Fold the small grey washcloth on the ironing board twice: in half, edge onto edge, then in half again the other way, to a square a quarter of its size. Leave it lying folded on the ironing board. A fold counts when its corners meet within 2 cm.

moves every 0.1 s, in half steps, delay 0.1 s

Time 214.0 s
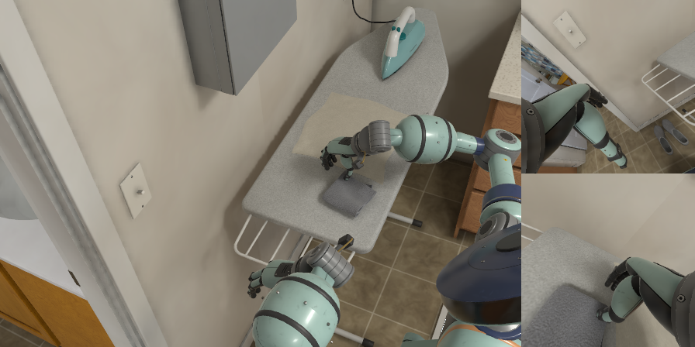C548 R524797515496600503427495568046t515517624i521577625m504578625r488578621e626773501 L486761402499600500589501454096t515512623i521394624m504394625r487393622e476713313

hold
R504500500
R505500502
hold
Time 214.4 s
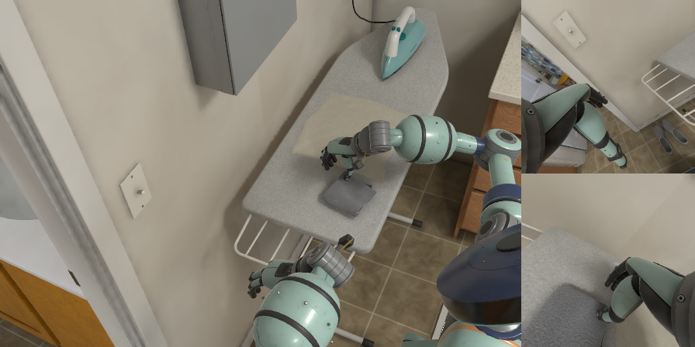C548 R524797515496600503427495568046t515517624i521577625m504578625r488578621e626773501 L486761401499600500589501454096t515512623i521394624m504394625r487393622e476713313

hold
hold
R509484496
R514472492500500500500
R519478485496498495500
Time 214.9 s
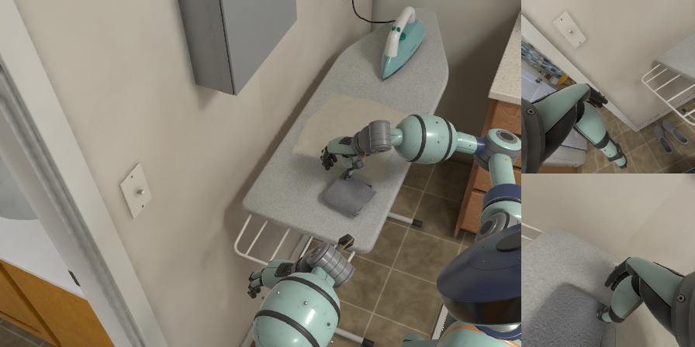C548 R525796514496600503427495568046t515517624i521577625m504577625r488578621e626772501 L486761401499600500589501454096t515512623i521394624m504394625r487393622e476713313

R521496479491498491500
R520510480491498491500
R516518486495500494500
R512522492497500497500
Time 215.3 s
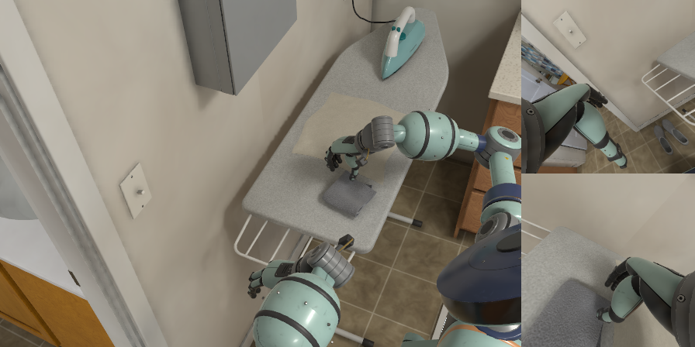C548 R528795511502600499426502567046t515517624i521577625m504578625r488578621e626771501 L486761401499600500589501454096t515512623i521394624m504394625r487393622e476713313

R511524495
R508514499
R506504499
hold
